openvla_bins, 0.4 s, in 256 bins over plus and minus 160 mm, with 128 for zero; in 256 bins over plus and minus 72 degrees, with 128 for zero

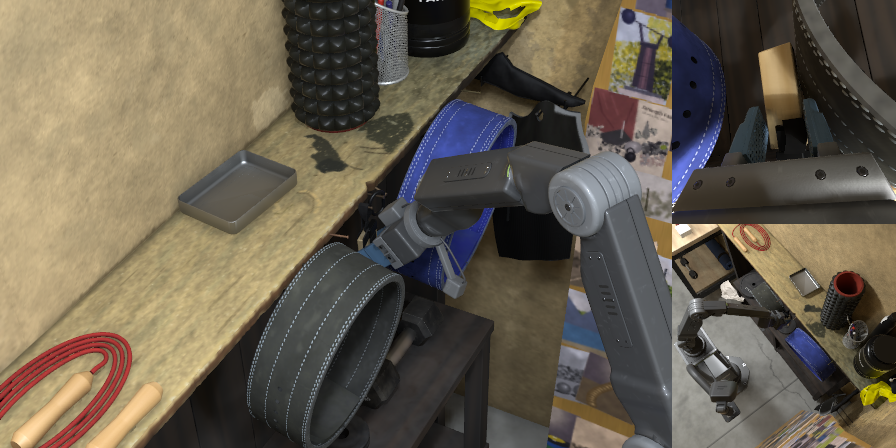R 65 38 1594, -56 35 75, -53 54 -65, 41. Camera 2031, -6 -79 -62

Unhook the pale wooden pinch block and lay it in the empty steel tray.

137 126 119 128 132 131 84
